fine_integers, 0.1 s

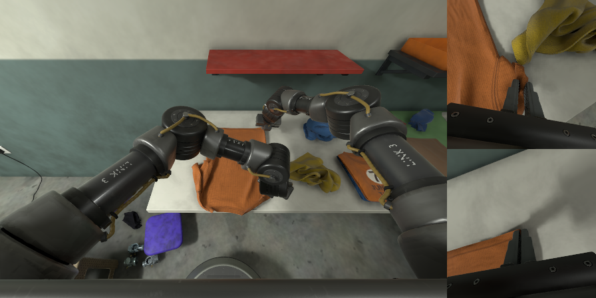R 781 -219 828, 52 -6 -85, -11 -99 0, 2. L 438 -209 819, 42 -33 -85, -62 -78 -1, 12. Base. Head 0 49. Camera 127 0 1393, 66 0 -75, 0 -100 0
78082,-21942,82844,29891,-1690,8444,224,43823,-20948,81883,26982,-9446,7846,1154,0,0,0,-17,8503

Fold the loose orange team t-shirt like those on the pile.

78141,-21962,82795,29897,-1681,8433,80,44048,-20658,81568,26993,-9406,7724,854,10,0,0,-19,8502
